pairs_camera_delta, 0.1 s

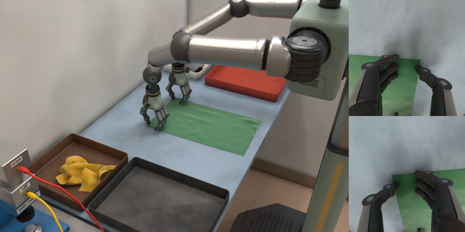R 18 -87 1749, 1 83 56, 88 26 -40, 34, tips 0 -26 145, 23 25 146, 0 25 146, -23 25 147. L -89 30 1578, 0 83 56, -88 -27 39, 35, tips 0 27 145, 23 -25 147, 0 -26 146, -23 -26 146. Base. Camera 933, 0 -83 -56

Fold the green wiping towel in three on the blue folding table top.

R: position x=+0 y=+2 z=+2 rotation rx=+0.1 ry=-0.2 rz=+0.1 grip=-9 thumb thumb_x=+0 thumb_y=+5 thumb_z=+0 index index_x=+0 index_y=-5 index_z=+0 middle middle_x=+0 middle_y=-5 middle_z=+0 ring ring_x=+0 ring_y=-5 ring_z=+0 | L: position x=+1 y=+2 z=+1 rotation rx=-0.1 ry=+0.1 rz=-0.1 grip=-10 thumb thumb_x=+0 thumb_y=-5 thumb_z=+0 index index_x=+0 index_y=+5 index_z=+0 middle middle_x=+0 middle_y=+5 middle_z=+0 ring ring_x=+0 ring_y=+5 ring_z=+0 | base forward=+0 left=+0 turn_left=+0.0
